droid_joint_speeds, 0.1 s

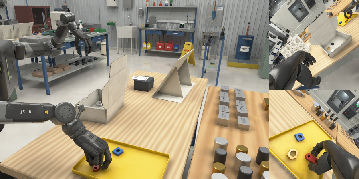R joints 74 92 -88 105 54 -50 59, 415 -542 19, 0 0 -100, 87 -49 0, 29, tips 15 25 124, 24 69 125, 6 68 125, -10 40 66, -21 39 60. L joints 80 45 -37 109 83 -99 14, 450 184 283, 0 0 -100, -75 66 0, 50, tips 14 -14 124, 21 -79 125, 4 -79 125, -12 -80 121, -27 -82 109. Torso joints 284. Base. Camera 347 -1157 538, 29 89 -36, 95 -31 1

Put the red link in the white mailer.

[0.00, 0.00, 0.00, 0.00, 0.00, 0.00, 0.00, 0.78, 0.001, 0.013, 0.000, 0.000, -0.022, 0.000, 0.000, -0.020, 0.000, 0.000, 0.000, 0.000, 0.000, 0.000, 0.000, 0.00, 0.00, 0.00, 0.00, 0.00, 0.00, 0.00, 0.48, 0.000, 0.000, 0.000, 0.000, 0.000, 0.000, 0.000, 0.000, 0.000, 0.000, 0.000, 0.000, 0.000, 0.000, 0.000, 0.000, 0.000, 0.000, 0.00]
